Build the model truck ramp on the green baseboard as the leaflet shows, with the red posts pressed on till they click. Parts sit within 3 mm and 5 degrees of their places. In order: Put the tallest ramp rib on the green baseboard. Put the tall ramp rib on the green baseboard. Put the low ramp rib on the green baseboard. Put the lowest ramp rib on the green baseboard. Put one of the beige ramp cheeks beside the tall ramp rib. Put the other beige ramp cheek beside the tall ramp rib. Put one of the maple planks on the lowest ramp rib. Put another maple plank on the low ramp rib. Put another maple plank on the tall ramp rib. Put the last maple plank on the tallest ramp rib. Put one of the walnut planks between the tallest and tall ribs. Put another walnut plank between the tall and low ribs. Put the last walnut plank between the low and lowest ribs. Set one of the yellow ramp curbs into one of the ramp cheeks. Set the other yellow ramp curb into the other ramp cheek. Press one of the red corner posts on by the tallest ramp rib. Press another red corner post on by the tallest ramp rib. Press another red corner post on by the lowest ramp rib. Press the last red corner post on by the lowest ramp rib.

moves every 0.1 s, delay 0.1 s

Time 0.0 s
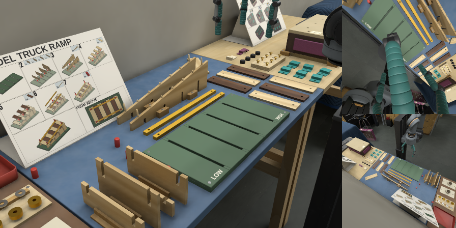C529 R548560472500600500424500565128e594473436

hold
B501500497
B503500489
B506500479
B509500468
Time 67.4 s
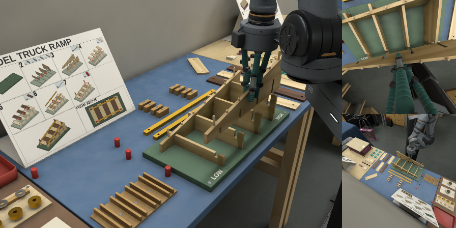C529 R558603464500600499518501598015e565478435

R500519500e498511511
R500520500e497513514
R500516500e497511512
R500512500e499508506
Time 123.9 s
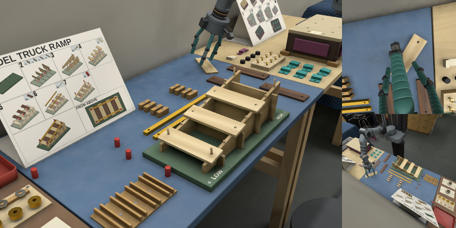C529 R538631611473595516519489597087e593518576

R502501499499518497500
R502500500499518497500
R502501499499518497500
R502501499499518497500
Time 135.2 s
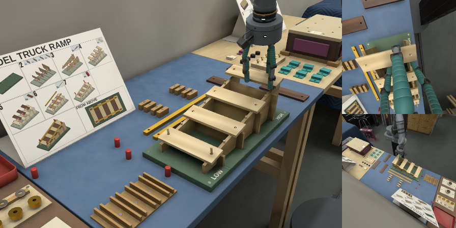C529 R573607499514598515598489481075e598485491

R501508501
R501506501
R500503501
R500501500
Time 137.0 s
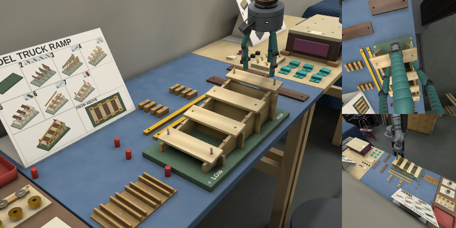C529 R575598509511598513598491482087e605480497

R510515547498500501500
R510515548498500502500
R510515549498500502500
R510515548498500502500
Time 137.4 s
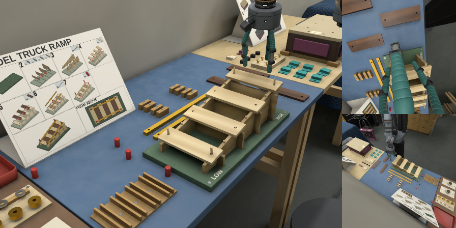C529 R579605530508599510598494482087e604481512

R510515548498500502500
R510515548498500502500
R510515548498500502500
R509515548499500503500
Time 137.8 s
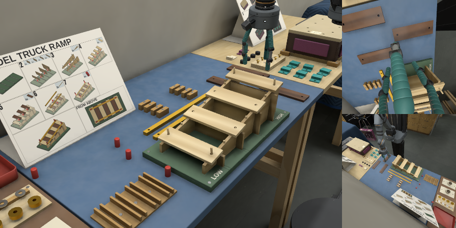C529 R584612551506600506598495483087e602484531

R509514549499500503500
R510515548498500502500
R509517547498500502500
R509519544498500503500
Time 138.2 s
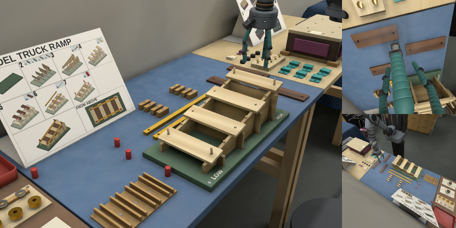C529 R590620575502600502599498483087e604491557

R507523533
R504527521
R501524510500500501500
R500518503
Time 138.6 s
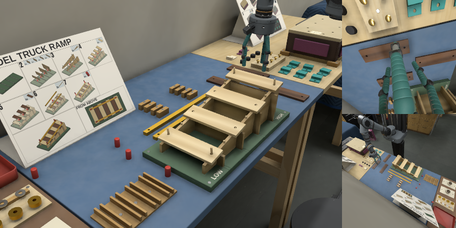C529 R592631585500600500599500483087e604500571

R500509501
hold
hold
hold
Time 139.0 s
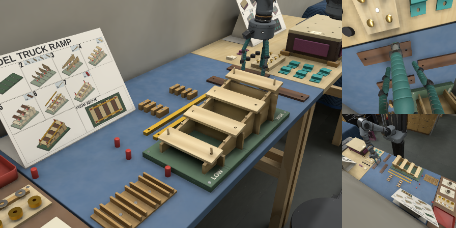C529 R592633586499600500599501483087e603502572

hold
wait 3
R499506505
R498512509
R498513507
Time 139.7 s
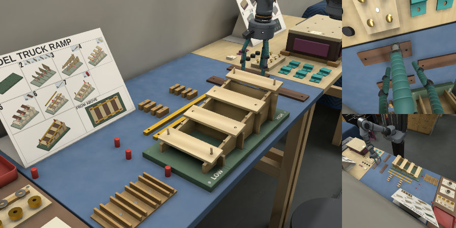C529 R592634586499600500599501483087e603503573

R499511502
R500507500500500500500
hold
hold
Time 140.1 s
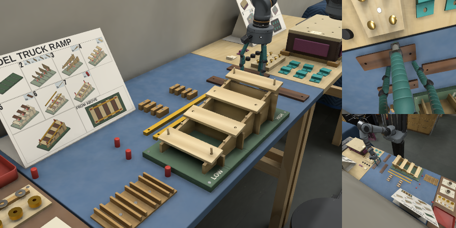C529 R591639588499600500599501483087e601507576

hold
R500500499500500500460
R500500499500500500460
R500500500500500500460
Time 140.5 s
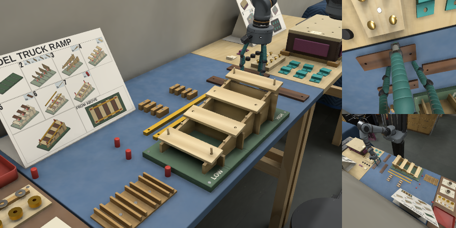C529 R592639588499600500599501483080e601507576

R500500500500500500460
R500500500500500500490
R500500500500500500490
R500500500500500500490
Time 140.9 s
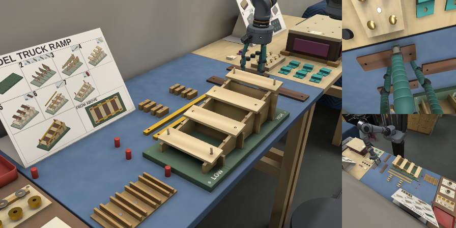C529 R592639588499600500599501483075e601507576

hold
R500495500
R500485500
R500481500
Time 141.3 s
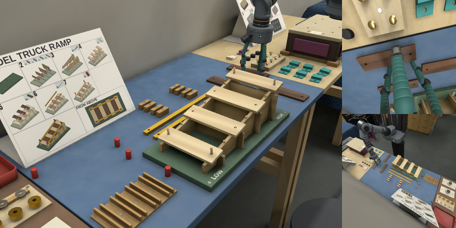C529 R592637588499600500599501483075e602506576

R501484500
R501491500
hold
hold
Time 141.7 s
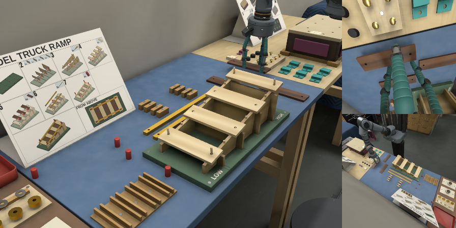C529 R592631588499600500599501483075e604501573

hold
hold
R498484493
R496469483501500499500
R493470469
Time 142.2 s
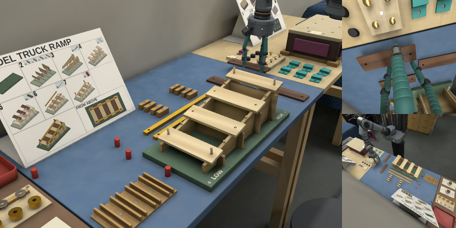C529 R591627586499600500599501483075e605495567

R489478458502501498500
R487482454502501497500
R487484453502500497500
R488484452
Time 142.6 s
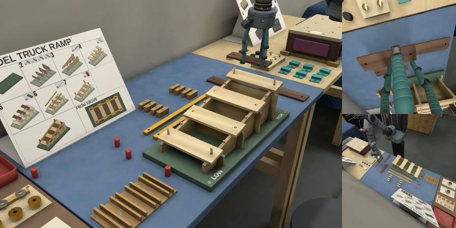C529 R587618571502600503598499482075e603489552

R489484452501500498500
R488484454502500498500
R487484454502500498500
R487484453502500498500
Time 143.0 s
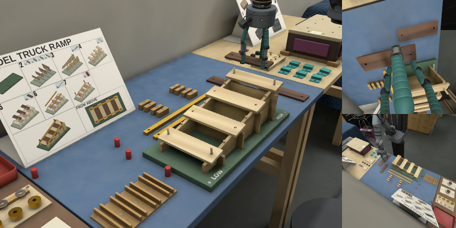C529 R580610548505600507598496482075e602483527

R488484453501500498500
R488484453501500498500
R487484454502500498500
R487484454
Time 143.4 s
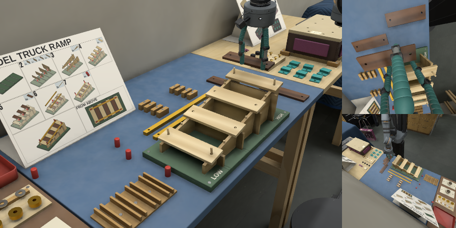C529 R574602527508599510598494482075e603481510

R488484453501500499500
R488484454502500498500
R487484454502500498500
R487487453502500498500
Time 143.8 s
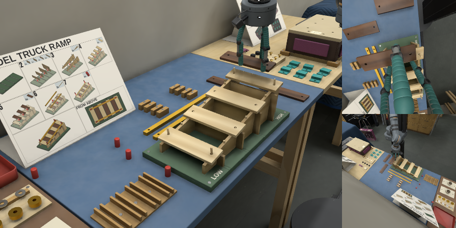C529 R569596510510599513598492481075e604481500

R488493456502500498500
R491507465
R495520476
R498528488
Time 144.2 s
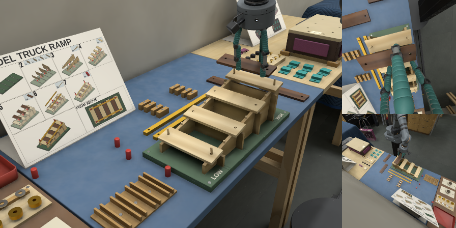C529 R564594491513598516598490481075e600484488

R500530497
R501525501500500500500
R501517502
R500508501
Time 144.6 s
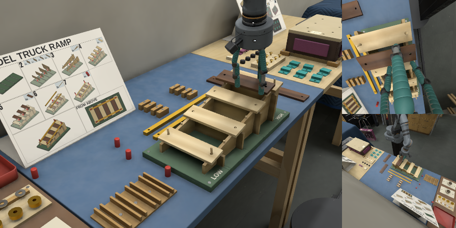C529 R564606488514598516598489481075e593490485

hold
hold
hold
hold
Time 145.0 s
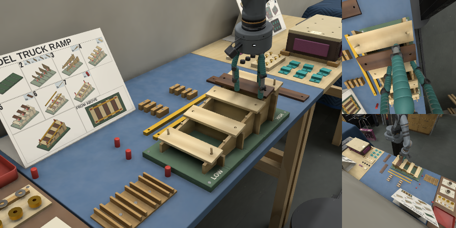C529 R564608488514598516598490481075e592490485

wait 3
R501502500
R502503500
R502503500500499501500
R501502501
R500503501
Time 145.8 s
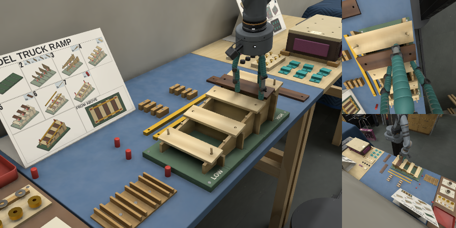C529 R564609488513598516598490482075e592490485

R500504501
hold
R501501500
hold
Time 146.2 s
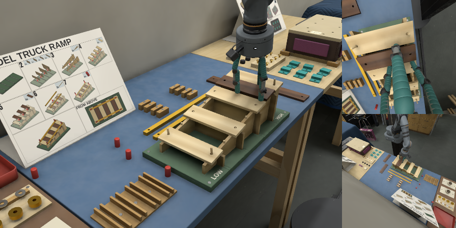C529 R564610488513598516598490481075e592491484

hold
R500500500500500500514
R500500500501500500512
hold
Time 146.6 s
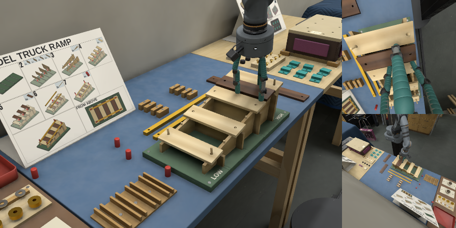C529 R565610488513598516598490482077e592491484

R500500499500500500500
R500497499
R499481499
R499465499
